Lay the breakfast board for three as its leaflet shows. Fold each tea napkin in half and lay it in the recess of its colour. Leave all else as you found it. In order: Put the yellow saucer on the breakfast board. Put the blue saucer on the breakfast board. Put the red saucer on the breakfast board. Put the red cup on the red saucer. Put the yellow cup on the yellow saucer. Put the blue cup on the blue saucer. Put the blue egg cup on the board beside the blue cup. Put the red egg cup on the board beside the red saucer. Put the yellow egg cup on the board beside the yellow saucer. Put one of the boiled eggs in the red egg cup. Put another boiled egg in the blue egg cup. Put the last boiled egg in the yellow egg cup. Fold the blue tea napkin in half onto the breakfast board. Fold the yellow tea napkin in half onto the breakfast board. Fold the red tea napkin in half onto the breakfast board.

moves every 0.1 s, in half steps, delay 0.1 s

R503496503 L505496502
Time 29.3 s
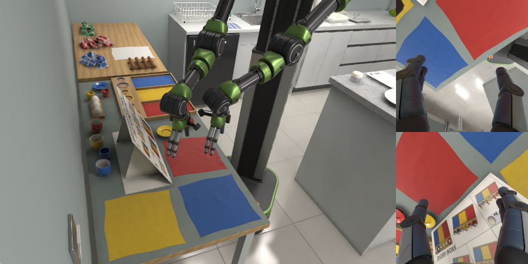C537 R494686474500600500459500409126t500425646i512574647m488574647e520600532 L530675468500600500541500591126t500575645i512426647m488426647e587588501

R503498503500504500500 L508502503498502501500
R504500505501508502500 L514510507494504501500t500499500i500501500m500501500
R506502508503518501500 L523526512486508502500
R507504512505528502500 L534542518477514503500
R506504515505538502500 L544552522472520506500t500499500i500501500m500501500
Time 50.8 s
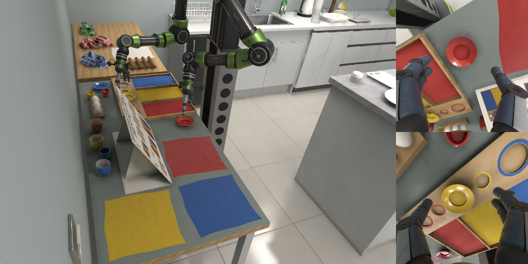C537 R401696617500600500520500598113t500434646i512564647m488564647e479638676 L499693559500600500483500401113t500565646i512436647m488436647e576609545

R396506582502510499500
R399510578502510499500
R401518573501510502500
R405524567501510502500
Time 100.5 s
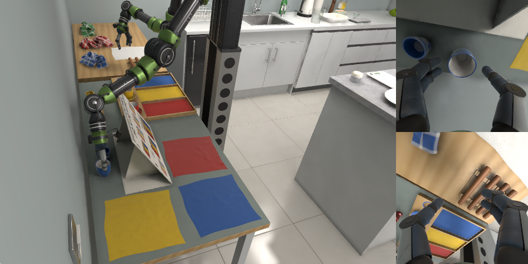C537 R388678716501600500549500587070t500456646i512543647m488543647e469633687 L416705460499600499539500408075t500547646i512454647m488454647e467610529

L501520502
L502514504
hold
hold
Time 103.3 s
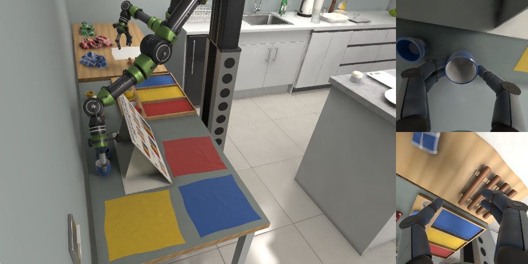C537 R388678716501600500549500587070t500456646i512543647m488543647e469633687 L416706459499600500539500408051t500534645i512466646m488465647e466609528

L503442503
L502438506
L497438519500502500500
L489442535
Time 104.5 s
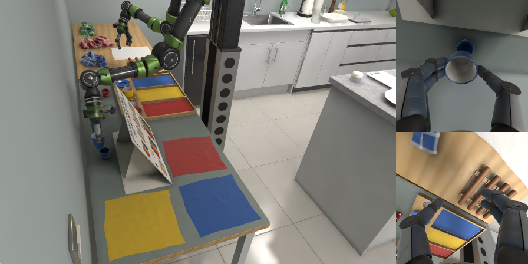C537 R388678716501600500549500587070t500456646i512543647m488543647e469633687 L404691489499600499536499407051t500534645i512466646m488465647e473622548

L458494614503506501500
L460492615501508502500
L462490619501510502500
L464490620500512500500
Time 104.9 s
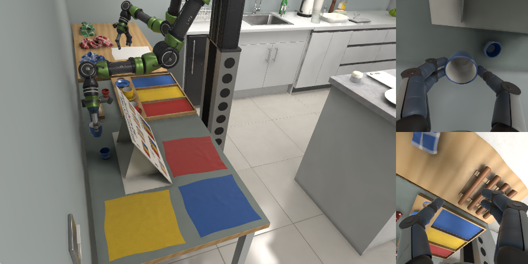C537 R388678717501600500549500587070t500456646i512543647m488543647e469633686 L397690508499600499532499405051t500534645i512466646m488465647e473624556

L464492620502512499500
L466494619502512499500
L469490620502516499500
L474486622500520500500
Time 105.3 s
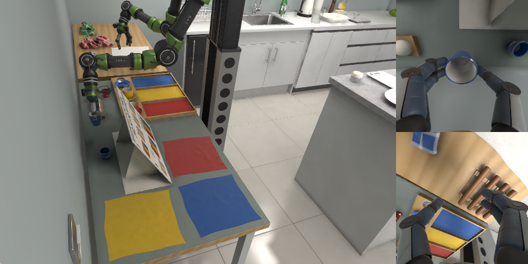C537 R388678717501600500549500587070t500456646i512543647m488543647e469633686 L391689528499600499525499403051t500534645i512466646m488465647e472624563

L484484625500526500500
L495484626501532502500
L505484628503538501500
L514484629503544501500
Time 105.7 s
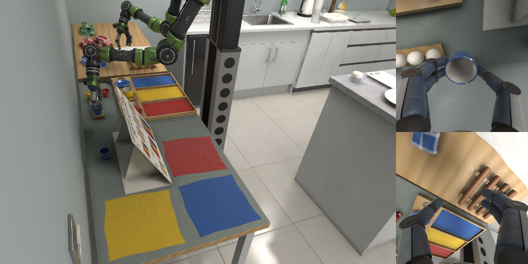C537 R388678717501600500549500587070t500456646i512543647m488543647e469633686 L389687548499600499509499400051t500534645i512466646m488465647e475626570

L517482630502546499500
L519482631500546500500
L518484634500546500500
L515486635502548499500
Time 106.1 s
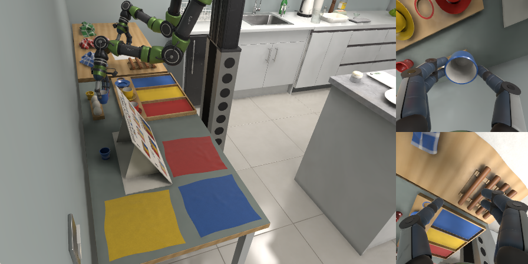C537 R388678717501600500549500587070t500456646i512543647m488543647e469633687 L392684570499600499483499402051t500534645i512466646m488465647e481629576

L511490637502548499500
L508492636502548499500
L506494635503548501500
L503498634503548501500
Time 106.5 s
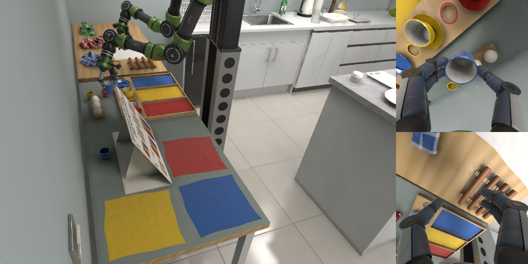C537 R388678717501600500549500587070t500456646i512543647m488543647e469633687 L393683590499600499460499409051t500534645i512466646m488465647e483629580

L503500634502548499500
L501502634500548500500
L504504631500546500500
L505506628503542501500
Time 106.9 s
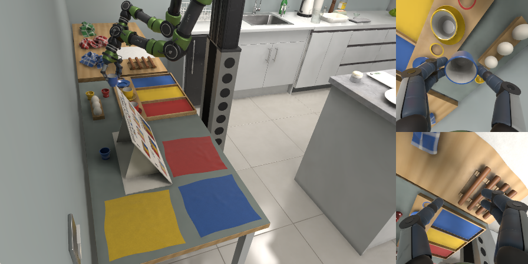C537 R388678717501600500549500587070t500456646i512543647m488543647e469633687 L393684615499600499434499425051t500534645i512466646m488465647e481628588

L509510618503538501500
L512512610503534501500
L517518601500530500500
L520520596500526500500
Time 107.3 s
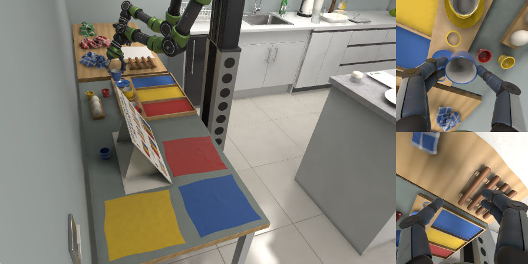C537 R388678717501600500549500587070t500456646i512543647m488543647e469633686 L394686634499600500420499440051t500534645i512466646m488465647e480625595

L520530581502520499500
L517536565503514501500
L513542540503508501500
L508540525
